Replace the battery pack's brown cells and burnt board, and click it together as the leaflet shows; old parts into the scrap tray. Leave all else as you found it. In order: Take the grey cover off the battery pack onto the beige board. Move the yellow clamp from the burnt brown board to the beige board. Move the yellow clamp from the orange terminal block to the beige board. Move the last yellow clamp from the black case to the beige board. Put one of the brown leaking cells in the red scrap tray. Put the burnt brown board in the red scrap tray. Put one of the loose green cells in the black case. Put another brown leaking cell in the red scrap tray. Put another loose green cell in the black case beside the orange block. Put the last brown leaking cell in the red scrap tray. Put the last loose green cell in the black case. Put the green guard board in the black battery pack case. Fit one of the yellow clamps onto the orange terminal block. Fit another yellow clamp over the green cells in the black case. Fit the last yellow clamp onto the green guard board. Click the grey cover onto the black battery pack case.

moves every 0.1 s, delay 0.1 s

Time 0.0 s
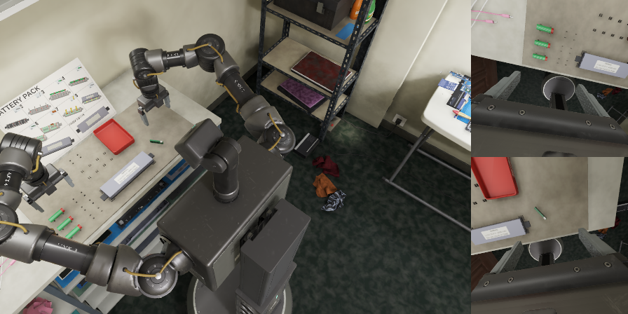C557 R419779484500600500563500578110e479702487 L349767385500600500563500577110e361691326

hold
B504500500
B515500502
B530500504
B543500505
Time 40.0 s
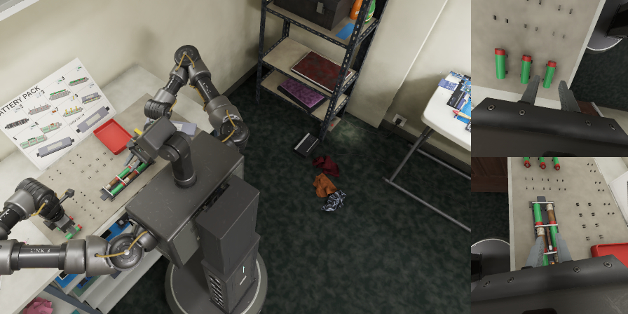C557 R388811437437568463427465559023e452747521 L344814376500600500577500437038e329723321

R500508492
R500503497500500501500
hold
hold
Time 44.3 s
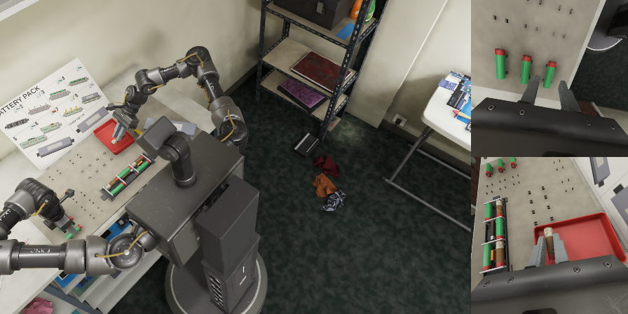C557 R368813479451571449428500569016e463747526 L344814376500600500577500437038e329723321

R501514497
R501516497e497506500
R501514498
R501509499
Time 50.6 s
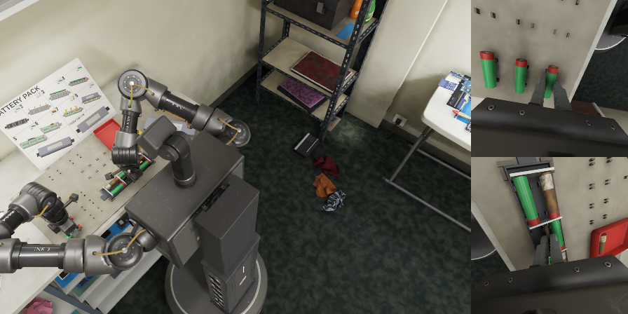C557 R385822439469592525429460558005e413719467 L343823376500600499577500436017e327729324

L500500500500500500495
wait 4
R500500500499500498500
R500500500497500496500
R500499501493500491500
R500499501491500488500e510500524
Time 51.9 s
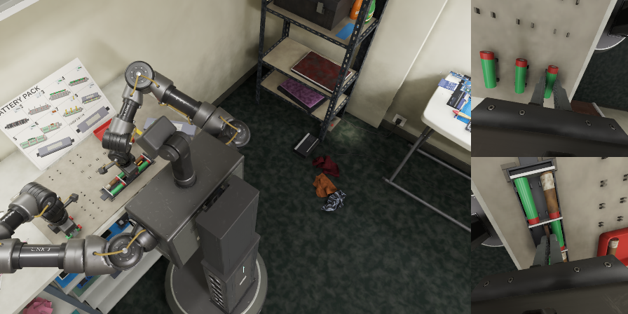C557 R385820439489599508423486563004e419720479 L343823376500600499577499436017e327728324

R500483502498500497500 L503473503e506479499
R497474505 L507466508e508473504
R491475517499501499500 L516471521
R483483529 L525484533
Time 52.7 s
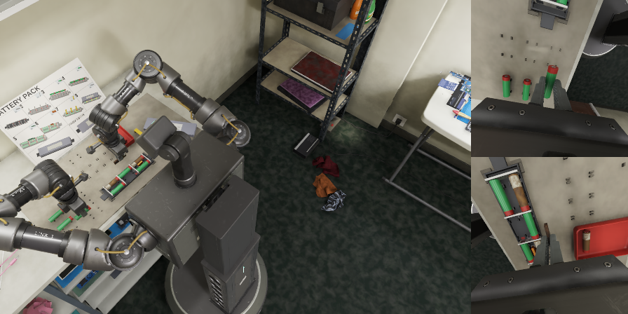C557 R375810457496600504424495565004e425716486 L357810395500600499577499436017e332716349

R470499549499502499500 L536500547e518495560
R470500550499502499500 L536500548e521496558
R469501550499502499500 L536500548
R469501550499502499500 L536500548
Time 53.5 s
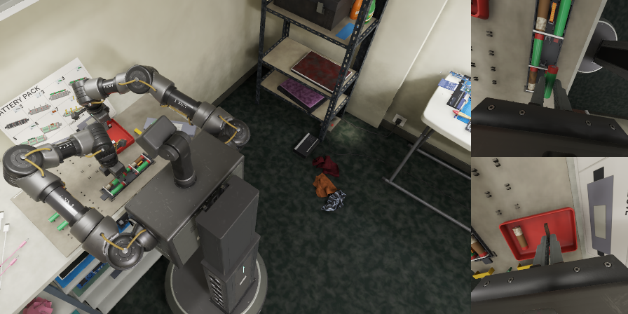C557 R353811495500600499428500569004e414731477 L385810431500600499577499436017e350717390

R494508507 L509516513e510510517
R498504502 L503517505
L500511500
hold
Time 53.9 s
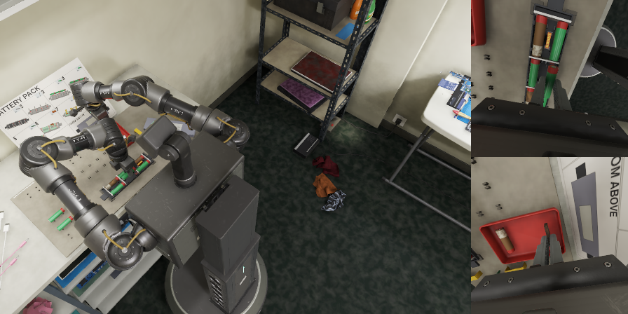C557 R351813498500600500428500569004e412734475 L389816436500600499577499436017e353720395

hold
hold
hold
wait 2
R500504500 L501503500
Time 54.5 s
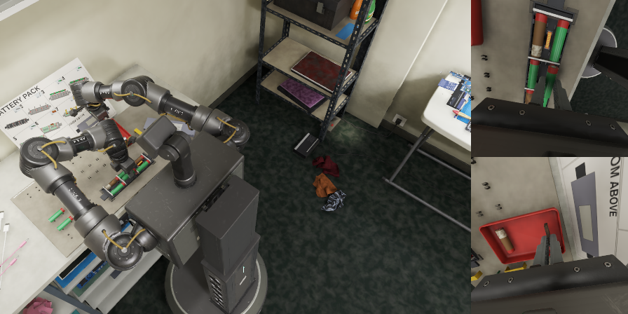C557 R351813498500600500428500569004e412734475 L389817436500600499577499436017e352720394

R501509500499500500500 L501507501500499501500
R502515500 L501510501
R502518501 L500511500
R501516500 L500511500
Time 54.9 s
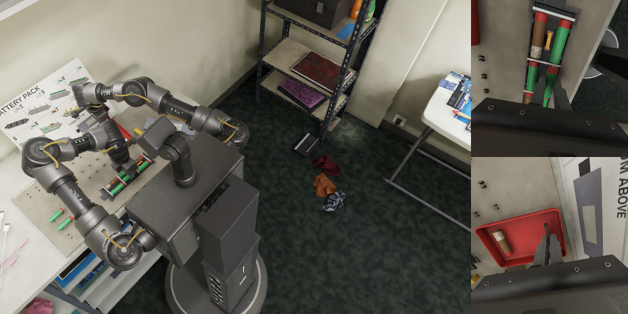C557 R351817498500600499428500569004e412736476 L389819436499600499578500437017e353722396

R500510500 L500510500
R500505499
L501502499
hold
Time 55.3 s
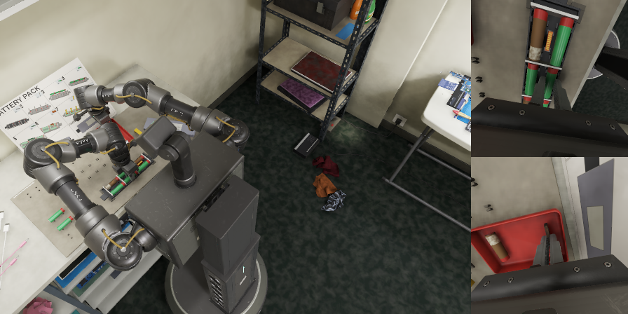C557 R351821498500600500428500569004e412739477 L389822436499600500578500437017e352725397

hold
hold
R500500500500500500514 L500501500500500500514
R500500500500499500509 L500501500500500500505
hold
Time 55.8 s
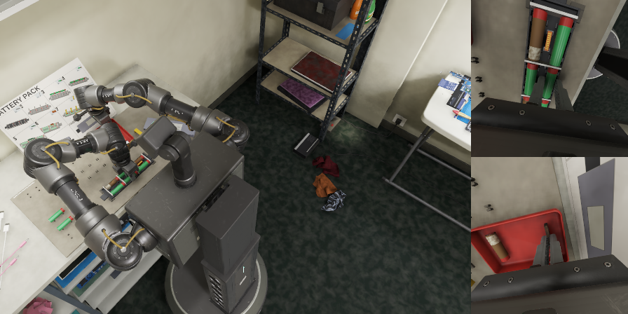C557 R351821498500600500428500569014e412739477 L389823436499600499577500437031e352725397

hold
R500499500
hold
hold
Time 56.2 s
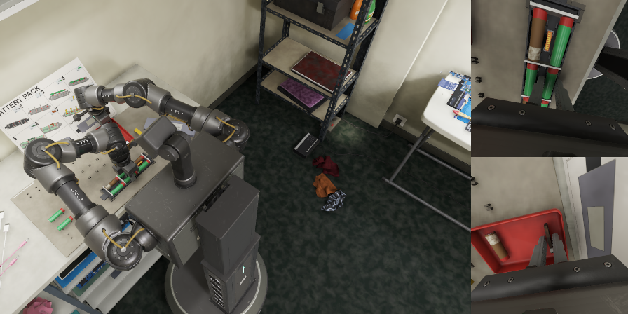C557 R351821498500600499427500569013e412739477 L389823436499600499577500437022e352725397

hold
R500493500 L500493500
R500484499500501500510 L500485500
R503474496498501501500 L498473498
R508471492495500502500 L495467494500500500516
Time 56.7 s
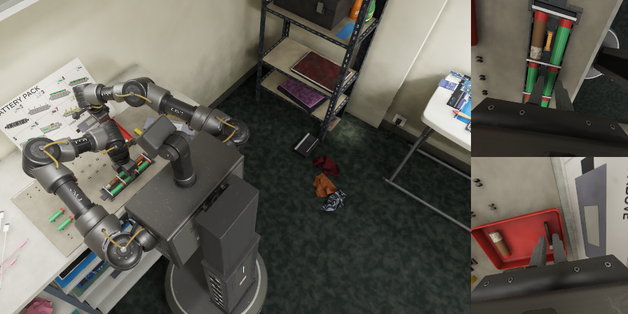C557 R351816497500600499428501569013e413735477 L389818436499600500577500437022e353721395

R517477484490501503500 L486472485
R525487475486501504500 L476483476e483485469
R530495469482501505500 L466493469e476491461
R532497466480501506500 L461497465e474495456
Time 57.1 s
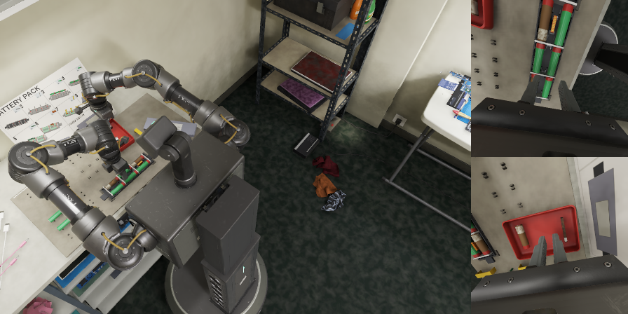C557 R359810489494598483428508569022e426727494 L380809428499600500577500437038e346715384

R534499464479502506500 L460500462e474499453
R534499463479502507500 L460500461e476500452
R535500463479502507500 L460500460e478501450
R535500464479501506500 L460499461e481502450
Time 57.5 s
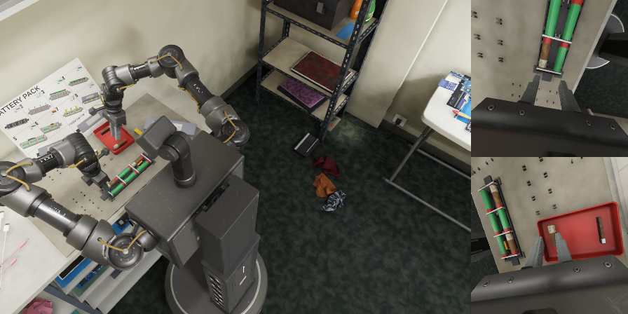C557 R372809475484589458429519567023e445734514 L364809413500600500577500437038e337715365

R535501464479501506500 L459500462e484503449
R534501464479501506500 L459500462e488503450
R532504467481502506500 L460500461e490504449
R529507471484501505500 L461500462500500500500e493505451
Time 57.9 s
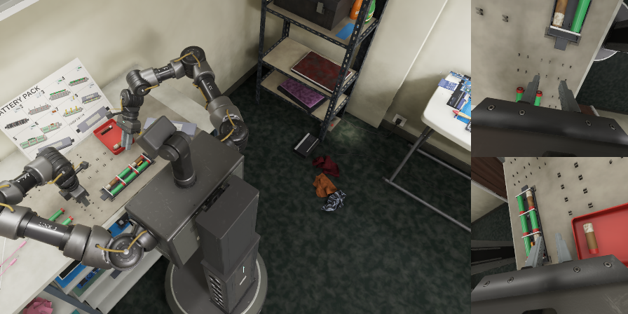C557 R385810461476574437428529562023e462748525 L348809399500600500577500437038e331716345

R521511478489501503500 L462503464e495507456
R513512485494500501500 L465507467
R506509493 L475511476
L485512486
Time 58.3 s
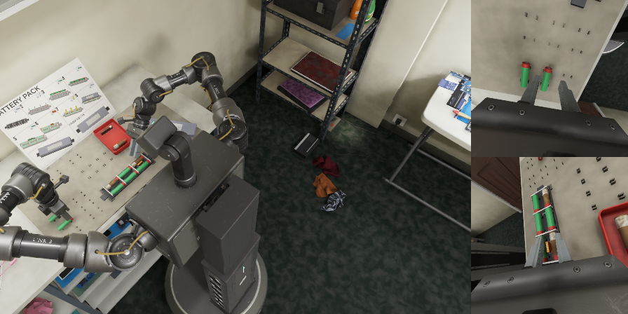C557 R391813454473567430427533560023e468756527 L335812386500600500577500437038e329720329

L494508495
hold
hold
hold
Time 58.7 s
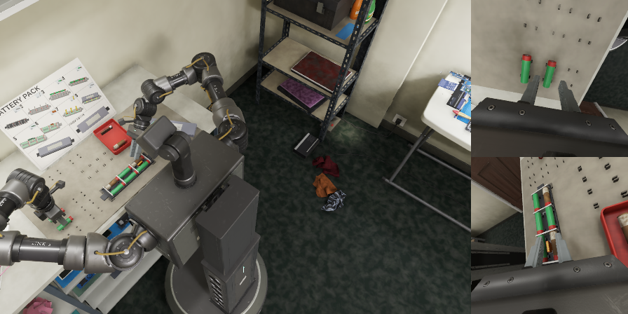C557 R391814455473566430427534560023e468756527 L333814385500600500577500437038e328722328

hold
hold
hold
R500504500 L500504500
R500507500 L500510500
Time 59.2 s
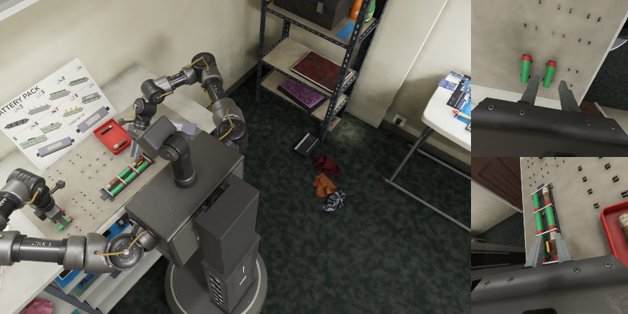C557 R391814455473566430427534560023e468756527 L333814385500600500577500437038e328722329

R500512500 L499516500
R499513500 L499518500
R500513500 L500516500
R500510500 L500513500
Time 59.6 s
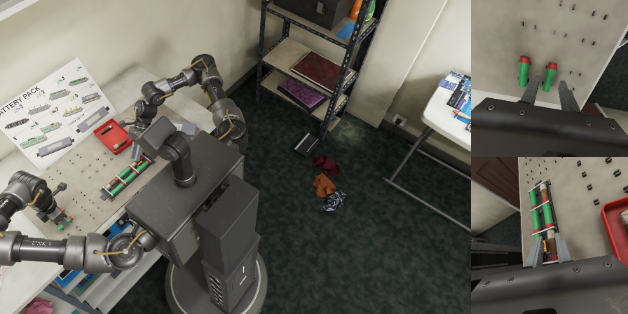C557 R391818455474567430427534560023e467758527 L333819385500600500577500437038e327725329

L500507500
R500502500 L500503500
hold
R500501500500500500489 L500500500500500500475
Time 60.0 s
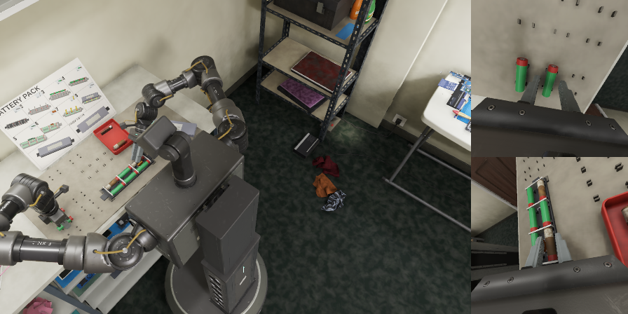C557 R391820455473566430427533560023e467760527 L333822385500600500577500437038e327727330

hold
hold
hold
hold
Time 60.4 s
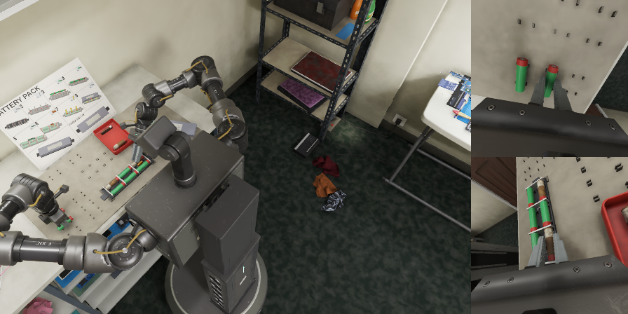C557 R391820455473566430427533559016e467760527 L333822385500600500577500437017e327727330

hold
L500500500500500500496
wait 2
R500499500 L500493500
R500495500 L501485501
R500486500 L503473503500500499500e506481498
